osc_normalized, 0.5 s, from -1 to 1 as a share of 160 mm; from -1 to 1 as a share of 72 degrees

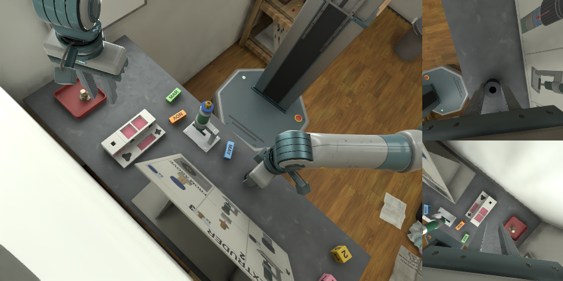R 755 -300 978, 0 0 -100, 41 -91 0, 34. L 612 112 797, 0 0 -100, 99 -15 0, 42. Camera 919 11 1543, -39 -8 -92, -59 78 18

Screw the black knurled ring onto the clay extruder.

[0.000, 0.000, 0.000, 0.000, 0.000, 0.000, 0.48, -0.002, 0.001, 0.081, 0.002, 0.002, 0.007, 0.50]
